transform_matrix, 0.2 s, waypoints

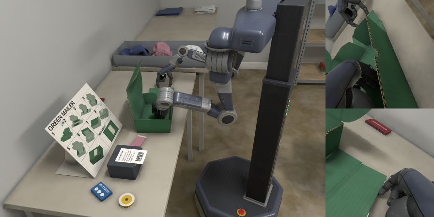R 528 -57 28, -6 24 -97, 84 54 9, 34, tips 15 13 124, 14 80 125, 6 44 74, -10 40 66, -22 39 59. L 371 234 18, 20 11 -97, -55 83 -2, 61, tips 15 -9 124, 21 -84 126, 4 -85 125, -13 -85 122, -28 -88 110. Base. Camera -253 1124 812, 47 -69 -56, -85 -52 -8
right matrix: -0.545 0.836 -0.056 0.528 0.806 0.541 0.241 -0.057 0.231 0.086 -0.969 0.028; gripper: 0.034; thumb: 0.015 0.013 0.124; index: 0.014 0.080 0.125; middle: 0.006 0.044 0.074; ring: -0.010 0.040 0.066; little: -0.022 0.039 0.059
left matrix: -0.808 -0.554 0.201 0.371 -0.544 0.832 0.108 0.234 -0.227 -0.022 -0.974 0.018; gripper: 0.061; thumb: 0.015 -0.009 0.124; index: 0.021 -0.084 0.126; middle: 0.004 -0.085 0.125; ring: -0.013 -0.085 0.122; little: -0.028 -0.088 0.110
base: 0.000 0.000 0.000

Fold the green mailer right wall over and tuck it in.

right matrix: -0.547 0.837 -0.024 0.526 0.769 0.514 0.379 -0.052 0.330 0.189 -0.925 0.028; index: 0.018 0.081 0.125; little: -0.021 0.039 0.059
left matrix: -0.810 -0.557 0.184 0.373 -0.548 0.830 0.104 0.233 -0.211 -0.017 -0.977 0.003; gripper: 0.045; thumb: 0.027 -0.020 0.124; index: 0.023 -0.091 0.126; little: -0.028 -0.088 0.109
